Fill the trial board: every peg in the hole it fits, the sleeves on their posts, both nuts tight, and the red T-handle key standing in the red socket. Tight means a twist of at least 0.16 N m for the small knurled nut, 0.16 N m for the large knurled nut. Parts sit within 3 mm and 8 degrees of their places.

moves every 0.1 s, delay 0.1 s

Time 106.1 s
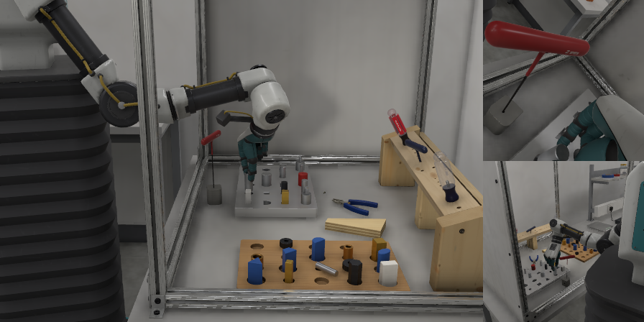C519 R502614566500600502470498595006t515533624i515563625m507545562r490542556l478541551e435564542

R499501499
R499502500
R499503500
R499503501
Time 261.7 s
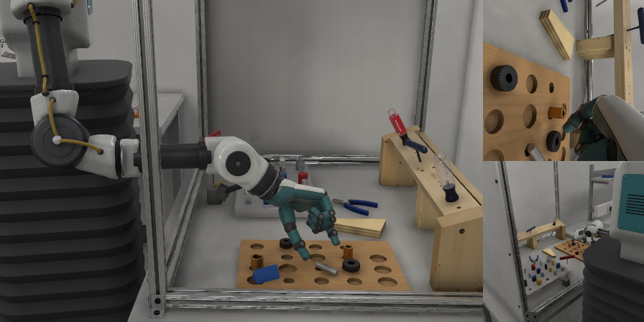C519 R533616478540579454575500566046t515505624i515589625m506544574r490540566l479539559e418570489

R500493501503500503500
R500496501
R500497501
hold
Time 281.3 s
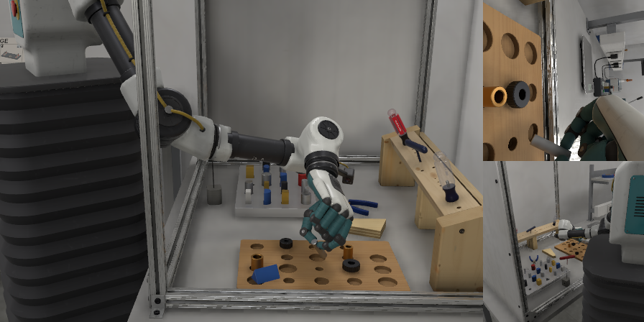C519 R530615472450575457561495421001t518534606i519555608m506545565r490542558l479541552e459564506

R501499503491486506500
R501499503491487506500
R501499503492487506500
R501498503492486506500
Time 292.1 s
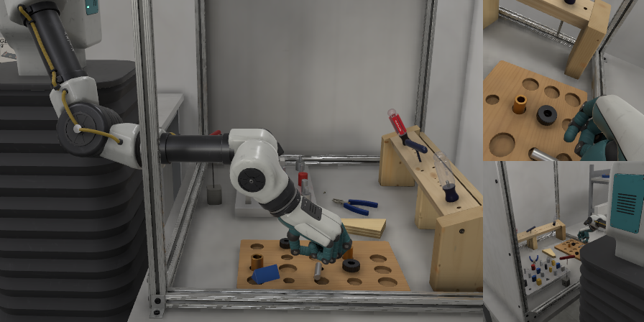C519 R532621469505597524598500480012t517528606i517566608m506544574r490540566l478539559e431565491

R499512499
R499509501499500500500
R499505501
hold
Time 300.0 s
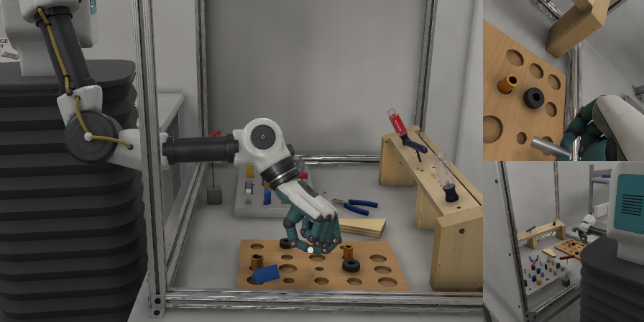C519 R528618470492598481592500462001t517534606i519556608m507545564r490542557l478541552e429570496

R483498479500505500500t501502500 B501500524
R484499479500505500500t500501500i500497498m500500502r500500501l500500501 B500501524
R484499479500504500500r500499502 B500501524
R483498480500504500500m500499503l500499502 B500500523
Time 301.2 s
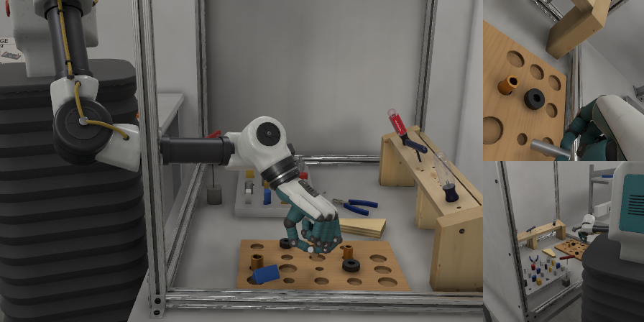C519 R529618470492598481593500462001t518534607i519556608m507544567r490541559l478540554e429562479

R493498492 B500501510
R494498494500501500500 B500501508
R495499496500501500500 B500500506
R497498497 B500500504
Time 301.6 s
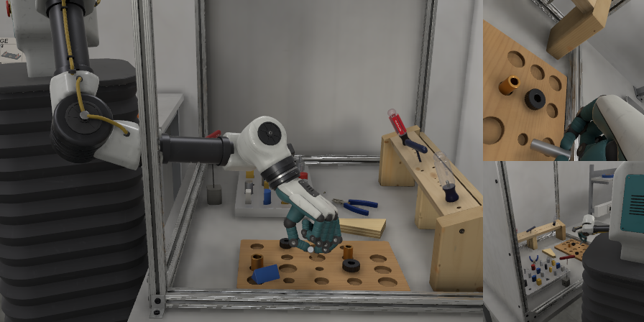C519 R529618470492598481593500462001t518534607i519556608m507544567r490541559l478540554e430559476

hold
hold
hold
R499498501497500501500
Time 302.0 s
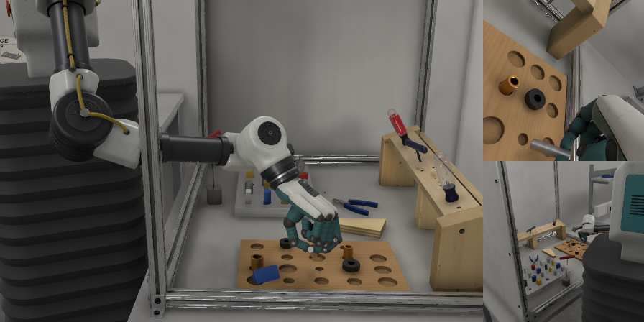C519 R529618470492598481593500463001t518534607i519556608m507544567r490541559l478540554e430559476

R499498502495500502500
R499498503492500503500
R499498503489500504500
R499498502486500505500
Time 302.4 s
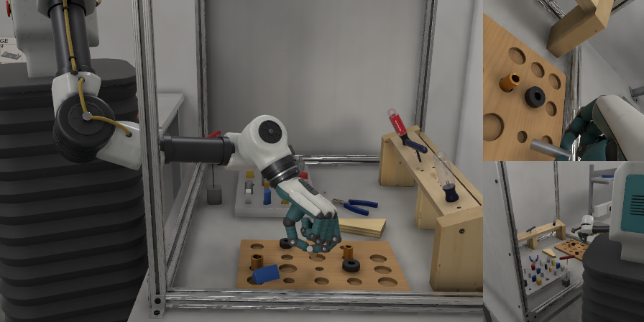C519 R528617470489596473593500463001t518534607i519556608m507544567r490541559l478540554e431563481

R499498502484501505500
R499499503483501506500
R499499503483500506500
R498499503482500506500
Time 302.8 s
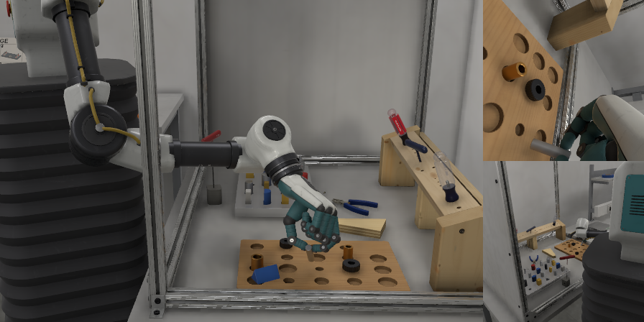C519 R527617470481586452592499462001t518534607i519556608m507544567r490541559l478540554e435568493

R497499502482501506500
R498499502483501506500
R498499502483500506500
R498499502484500506500
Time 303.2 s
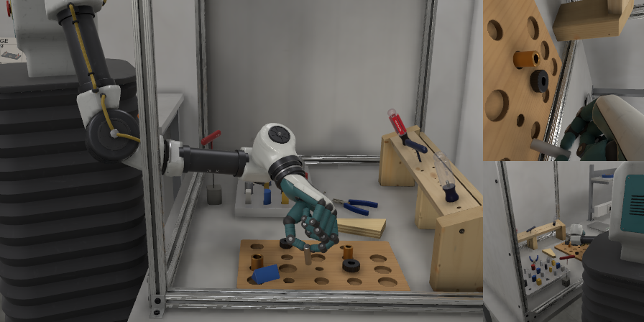C519 R526616470474569433592498461001t518534607i519556608m507544567r490541559l478540554e438571504

R498499502486500505500
R498499501488500504500
R498500501490500503500
R499504501494500502500
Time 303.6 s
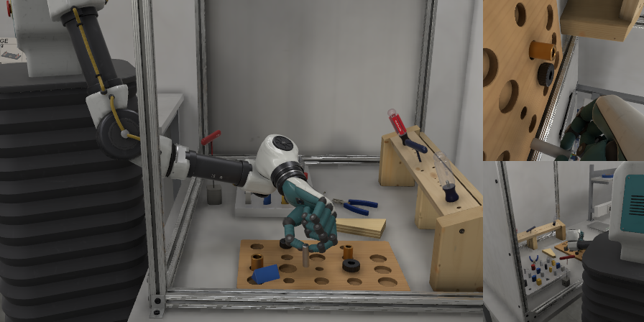C519 R526616470469553421592497462001t518534607i519556608m507544567r490541559l478540554e441572509

R499506501
R499504500
hold
R499499501
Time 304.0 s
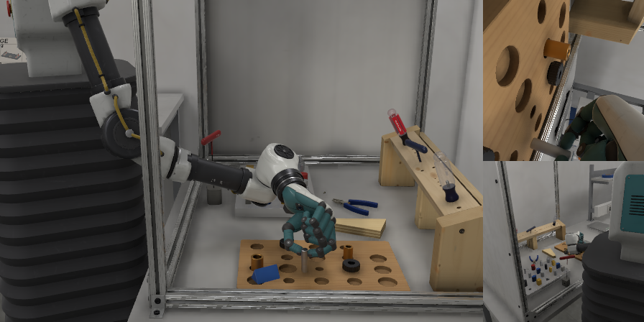C519 R525618470468550419592497462001t518534607i519556608m507544567r490541559l478540554e442572510

hold
hold
hold
R500498501
hold
R500499501
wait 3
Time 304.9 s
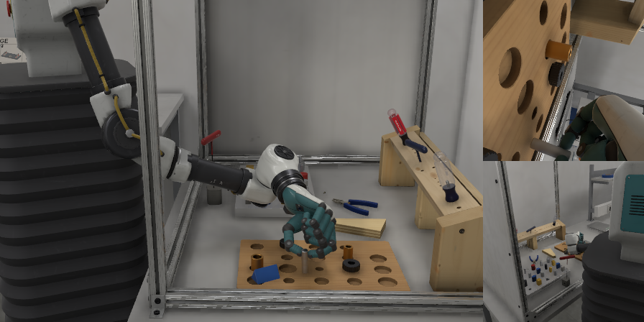C519 R526619470468550419592497462001t518534607i519556608m507544567r490541559l478540554e442572511

R500498501499500500500
R500498502497500501500
R500499502496500502500
R501499502496500502500
R501499502497500502500t500502498i500498499m500500501r500500501
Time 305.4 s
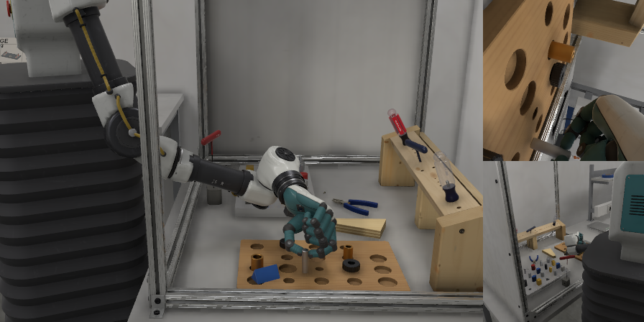C519 R526619470467545417593497462001t518534607i519556608m507544567r490541559l478540554e444572512

R500499502497500501500
R500499502496500501500
R500499502496500502500
R500500502
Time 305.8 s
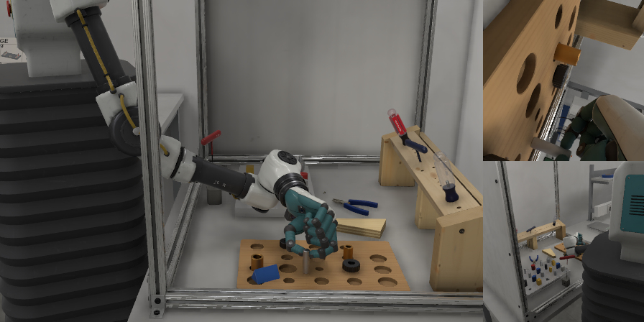C519 R526619471466540415593498462000t518534606i519556608m507543568r490541560l478540554e445571514

R499501501
hold
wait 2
R499499501
hold
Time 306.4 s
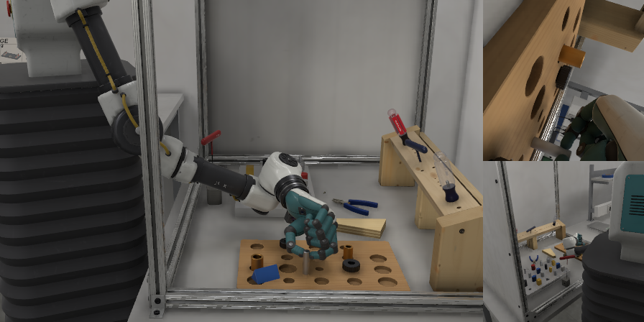C519 R526619471466540415593498462000t518534606i519556608m507543568r490541560l478540554e446571515

hold
Rt500501499
R499499500t500501500i500499500
Rt500499500i500501500
Rt500496500i500503500
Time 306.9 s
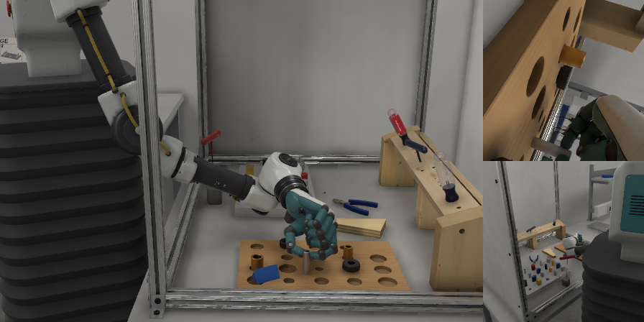C519 R526620471466540415593498462001t518534606i518556608m507543568r490541560l478540554e446571515

Rt500494500i499505500
Rt500491501i499511499m500500502r500500502l500500502
Rt500495500m500500504r500498503l501499504
Ri499506500m500500505r500499504
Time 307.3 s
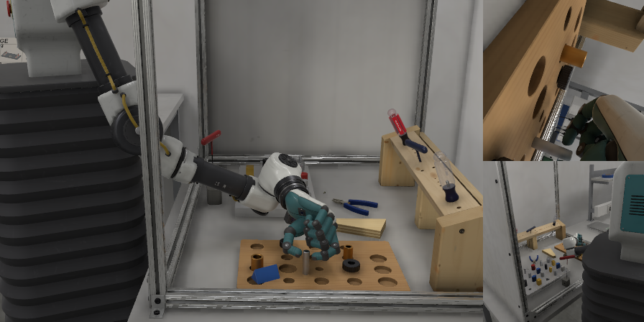C519 R526620471466540415593498462014t518526606i518566607m507543570r490541562l478540556e446571515

R500498501r500499503
Rl500500502
Rm500500501r500500502
hold
hold
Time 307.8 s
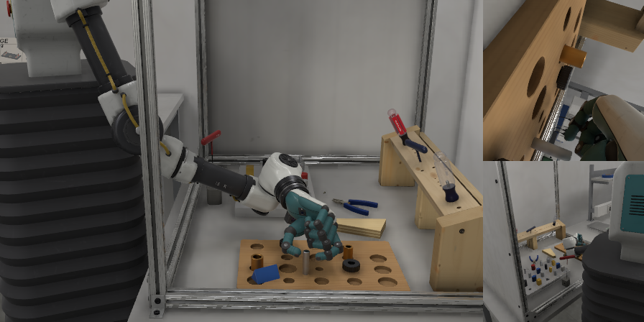C519 R526620471466540415593498462015t518526606i517568608m507543574r490540566l479539560e446571515

R499498501502501499500
R499498500504502498500
R499498499507503497500
R499498499510503496500
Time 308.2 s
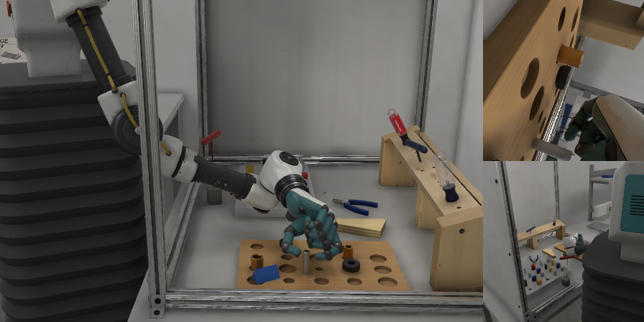C519 R526620471465545418592498460015t518526606i517568608m507543574r490540566l479539560e446571514

R498497499512504495500
R498497499513505494500
R499498500514505494500
R499498499513505495500
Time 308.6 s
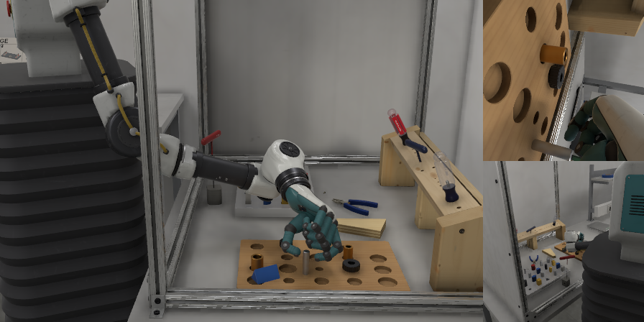C519 R526620470465563430589499454015t518526606i517568608m507543574r490540566l479539560e443571509

R499498500512505495500
R499498500511505494500
R499498500511505493500
R499498500512506492500
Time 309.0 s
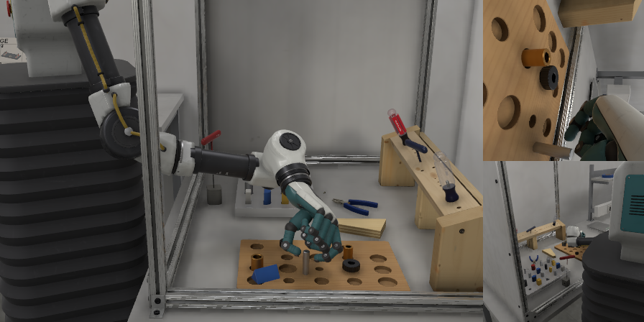C519 R526621471466576445585500447015t518526606i517568608m507543574r490540566l479539560e442571504

R499497500512506492500
R499498500512506493500
R499498500511505493500
R499499501509504494500
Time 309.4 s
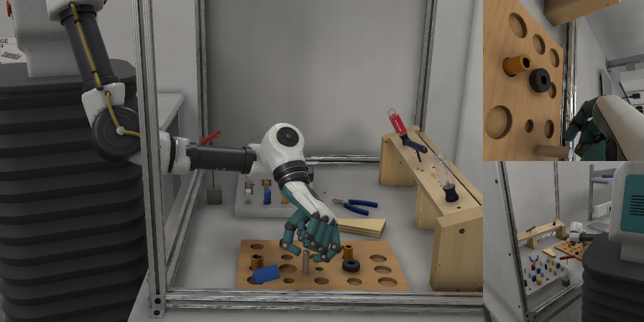C519 R526621471472588462580500440015t518526606i517568608m507543574r490540566l479539560e440569498

R499499501507504495500
R500498501506503495500
R499498500505503495500
R499498500505503495500
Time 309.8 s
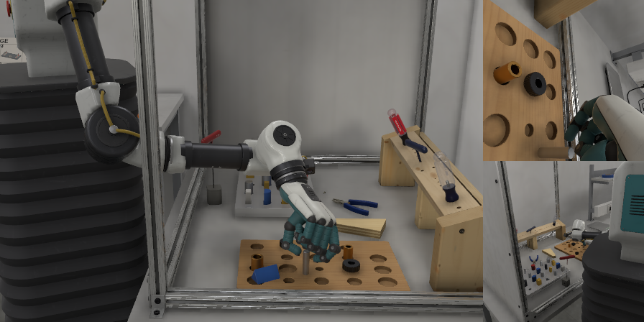C519 R526621471477593471577499437015t518526606i517568608m507543574r490540566l479539560e437568494

R499499500506503496500
R500499500506502496500
R500498500505502495500
R499498501505503495500
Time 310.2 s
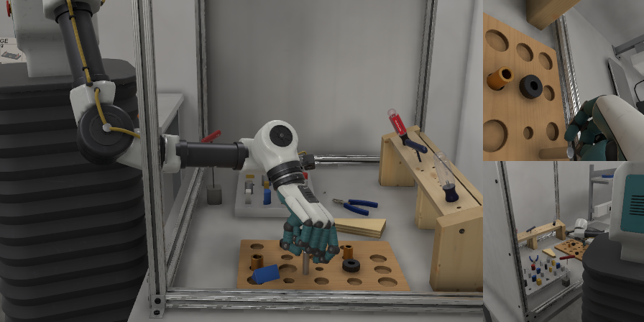C519 R526622471482596480575500434015t518526606i517568608m507543574r490540566l479539560e435567490

R499499501506503495500
R500499500506503495500
R499499500505502496500
R499498501504501497500
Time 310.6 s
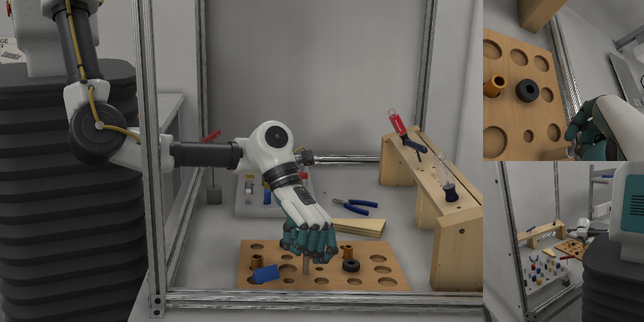C519 R526622472488599488572500431015t518526606i517568608m507543574r490540566l479539560e433565486

R500498501502501498500
hold
hold
hold
Rt500505501i501495500
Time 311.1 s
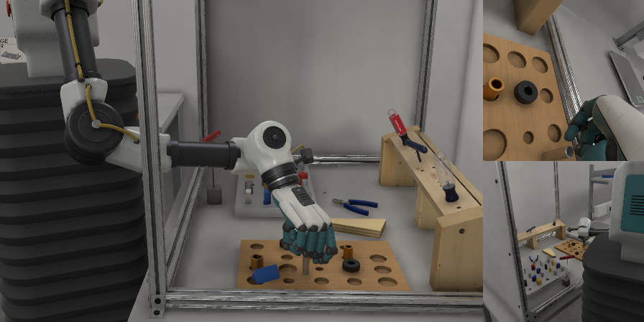C519 R526622472490599490572500430015t518526606i517568608m507543574r490540566l479539560e433565485

hold
Rt500504500i501495500
Rt500502500i501495500
Ri501495500
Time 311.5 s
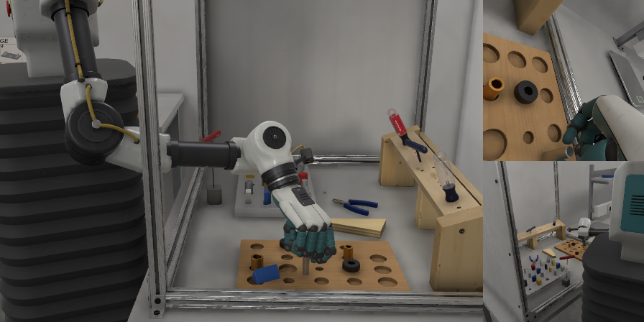C519 R526622472490599490572500430007t518531606i518562608m507543574r490540566l479539560e433565485

Rt499497500i500495500
Rt500496500i500495500
Ri500495500
Ri501495500
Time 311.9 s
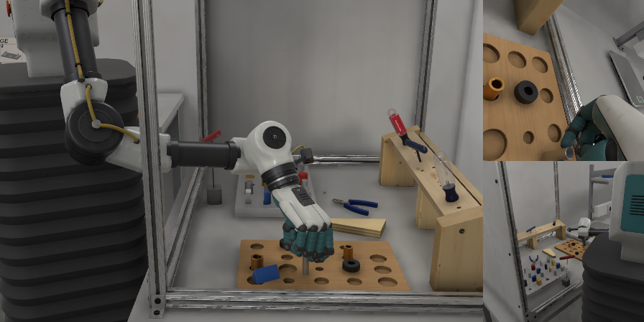C519 R526622472490599490572500430007t517528607i519556608m507543574r490540566l479539560e433565485

Rt500501500i500499500
Rt500504499i500498498m500500499r500500499l500500499
Rt500507498i500496497m500500497r500500497l500500497
Ri501496497l501500497
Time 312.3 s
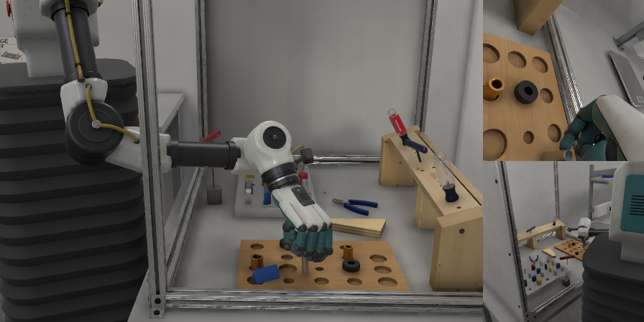C519 R526622472490599490572500430003t518531606i519554608m507543573r490540565l479539559e433565485

Ri501495498m500500497r500500497
Rm500500497r500500497l501501498
Rm500500497l500500498
Rm500500497r500500497l500500498
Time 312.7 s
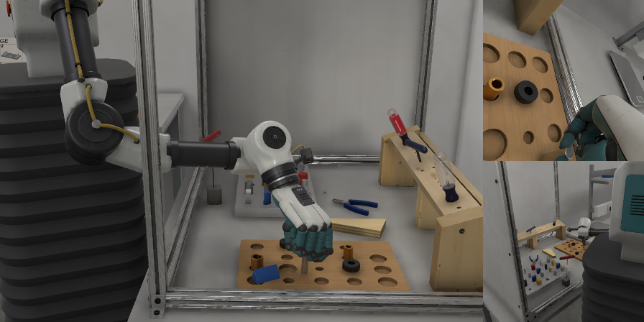C519 R526622472490599490572500430002t518533606i519555608m507544569r490540561l479540555e433565485

R499497501m500500497r500500497l500500498
R499495501
R500493501m500500497r500501497l500501498
R500492501
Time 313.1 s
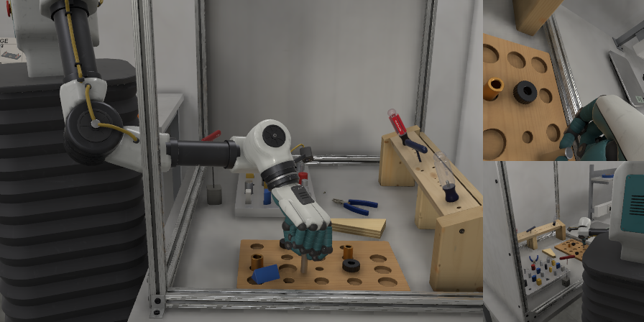C519 R526621472490599490571500430002t518533606i519555609m507544566r491540558l479540553e432564484

R500491500
R500491500m500501498r499501499l500501499
R500493501
hold
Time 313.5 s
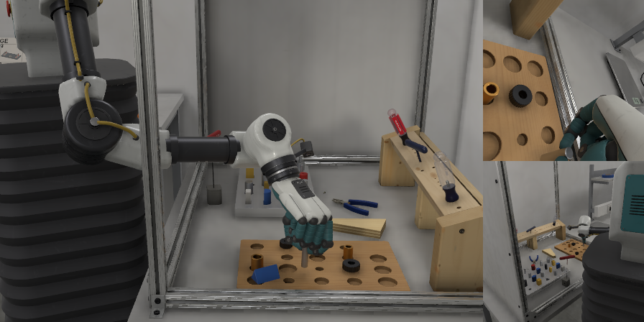C519 R526618472490599490572500430002t518533606i519555609m507544563r490541557l479541552e432563483

Rr500502499l500501499
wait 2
R500491501
R500484502
R499478505500497500500
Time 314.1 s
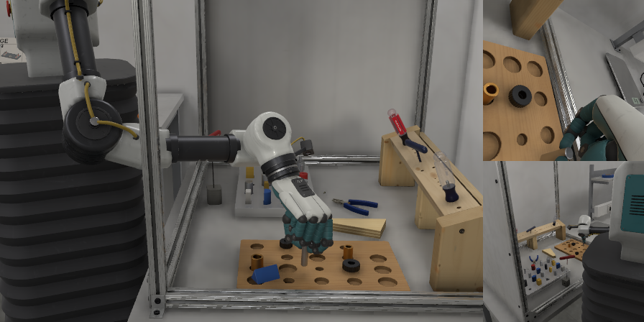C519 R526616472490599490572500430002t518533606i519555609m507545563r490543556l478542551e433562481

R498478509500494500500
R497485515500490500500
R497493520499487500500
R496498524499485500500
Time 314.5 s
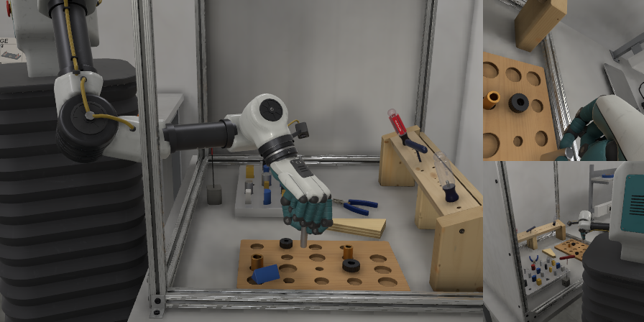C519 R525609476491599489579500438002t518533606i519555609m507545563r490543556l478542551e430561479

R496498525500484499500
R495498527500482499500
R495498527500482499500
R495497527500483499500
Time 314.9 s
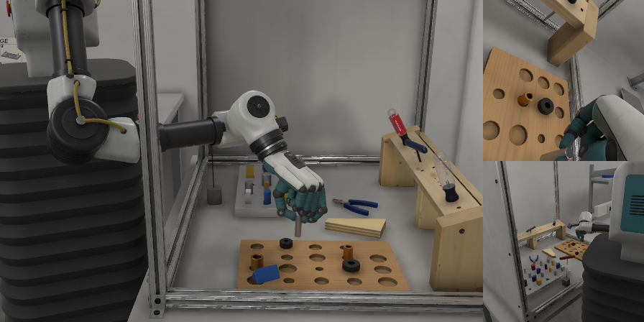C519 R524609486495599486591499459002t518533606i519555609m507545563r490543556l478542551e425563481

R495498526500483499500i501493496
R496498526500483499500
R496499527500482499500
R495499527500482500500
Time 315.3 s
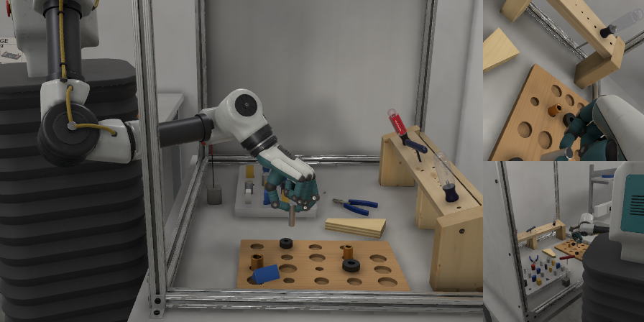C519 R522608497501599485599497483002t518533606i519555609m507545563r490543556l478542551e421565484

R495499526500483500500
R496498526500484499500
R496498525500484499500
R496498522500486499500
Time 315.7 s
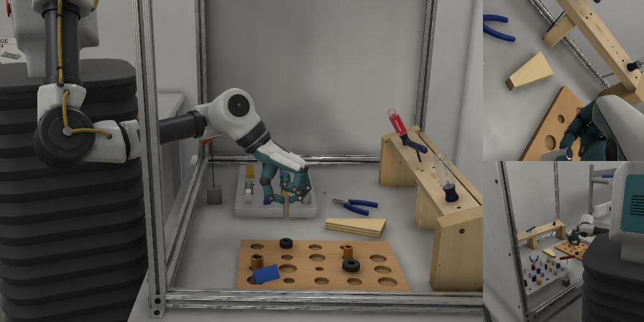C519 R521608508505599485600496508002t518533606i519555609m507545563r490543556l478542551e418568488

R497498518500488500500
R498498513500491500500
R499498509500494500500
R499499506500497500500
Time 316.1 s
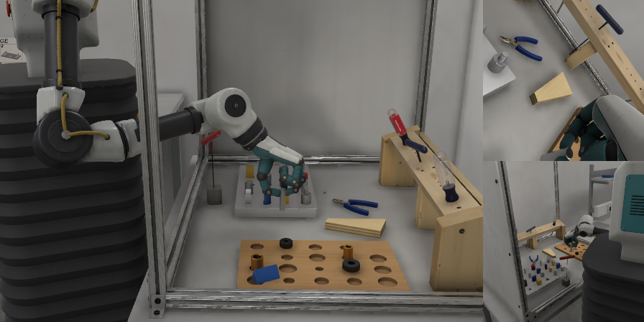C519 R520608514508599486597496524002t518533606i519555609m507545563r490543556l478542551e417569490

hold
hold
hold
B501503503
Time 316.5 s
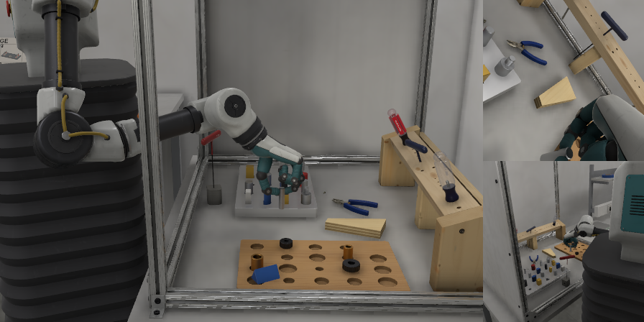C519 R520608515508599486597496525002t518533606i519555609m507545563r490543556l478542551e417569490

B503513511
B505526521
B507539532
B510550540
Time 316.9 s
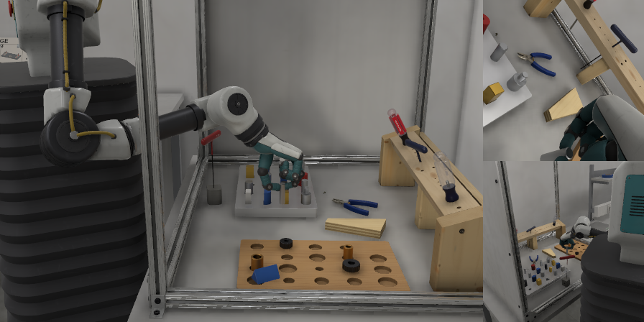C519 R521608531509599487595496531002t518533606i519555609m507545563r490543556l478542551e420570502

B511557546
B511562550
Rt499501499 B511562550
B510558547
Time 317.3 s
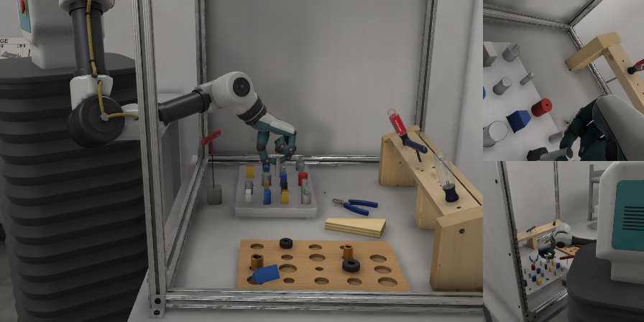C519 R520608576511599488590496544002t518532606i519555609m507545563r490543556l478542551e424569531

B509552543
B508542535
B506530525
B503516514
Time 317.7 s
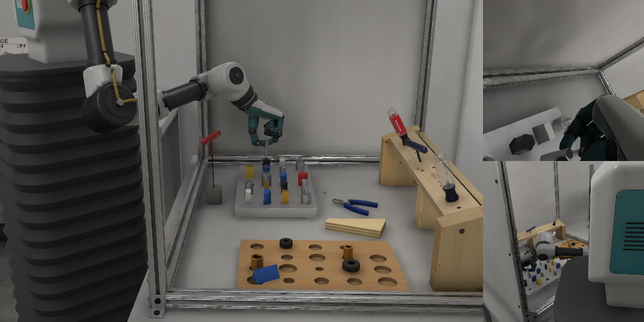C519 R515608607512599489585496553002t517532607i519554608m507545563r490543556l478542551e425569551

hold
hold
hold
hold
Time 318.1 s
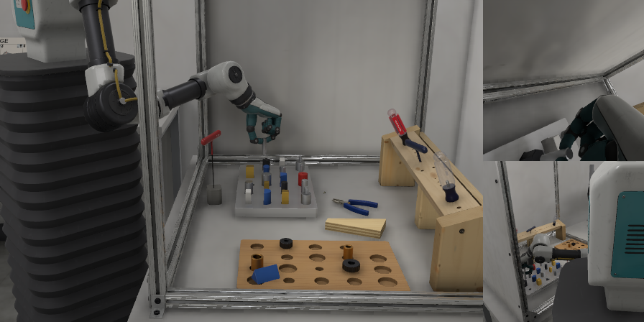C519 R515609608512599489584496554002t517532607i519554608m507545563r490543556l478542551e425569553

hold
hold
hold
hold
